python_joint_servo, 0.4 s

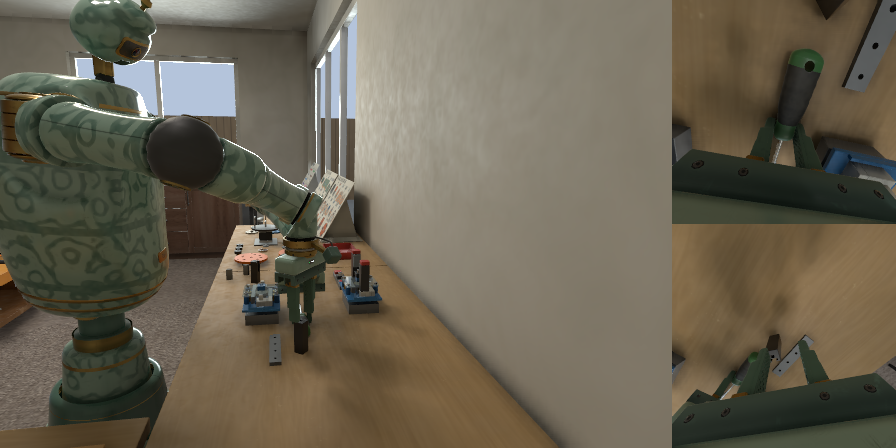R joints 91 38 -109 98 106 -81 -59, 470 -190 884, 0 0 -100, -58 -81 0, 40. L joints 68 1 -93 63 92 -89 6, 473 -21 794, 1 0 -100, -100 -6 -1, 26. Torso joints 354. Base. Camera 455 -958 1216, 11 97 -20, 99 -11 1
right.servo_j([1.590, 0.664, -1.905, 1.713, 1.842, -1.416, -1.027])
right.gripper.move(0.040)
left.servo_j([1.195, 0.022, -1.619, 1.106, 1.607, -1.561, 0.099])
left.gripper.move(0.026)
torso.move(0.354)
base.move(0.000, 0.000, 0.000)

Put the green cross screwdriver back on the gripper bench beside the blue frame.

right.servo_j([1.591, 0.665, -1.905, 1.714, 1.842, -1.416, -1.027])
left.servo_j([1.192, 0.024, -1.617, 1.106, 1.608, -1.558, 0.093])
left.gripper.move(0.048)
